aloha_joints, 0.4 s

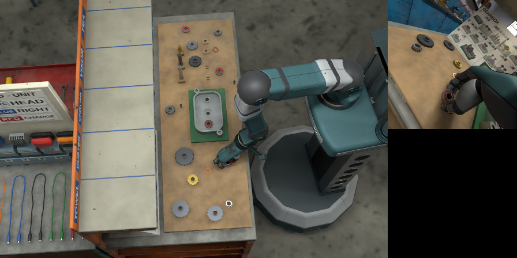R joints -8 60 132 -49 0, 440 69 27, 0 0 -100, 99 13 0, 30, tips 15 23 125, 24 68 126, 6 68 126. Torso joints 830. Camera 603 628 1827, -3 -37 -93, -98 19 -4
[-0.139, 1.051, 2.308, -0.863, 0.005, 0.31, 0.015, 0.023, 0.125, 0.024, 0.068, 0.126, 0.006, 0.068, 0.126, 0.830]

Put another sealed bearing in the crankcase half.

[-0.119, 0.973, 2.356, -0.832, 0.003, 0.15, 0.016, 0.034, 0.122, 0.023, 0.063, 0.125, 0.006, 0.064, 0.124, 0.830]
